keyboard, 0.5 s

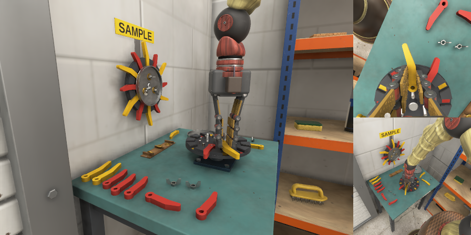R 128 161 475, 0 100 0, -100 0 -4, 16. Base. Camera 260, 0 21 98, 100 0 0

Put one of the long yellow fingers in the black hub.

> f6 x6
